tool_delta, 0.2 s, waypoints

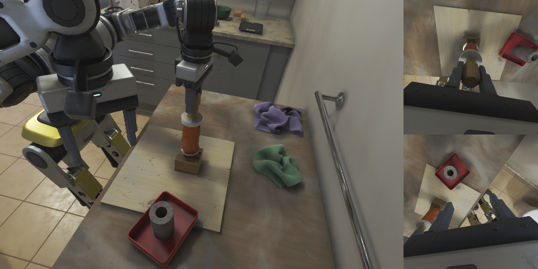R -133 275 274, 0 100 0, -86 0 -51, 76. L 7 332 492, 0 100 0, -35 0 -94, 31. Base. Camera 572, 6 66 75, 100 -8 0

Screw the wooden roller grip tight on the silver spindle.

R500500500500500500500 L501500500500500553491 B500500500
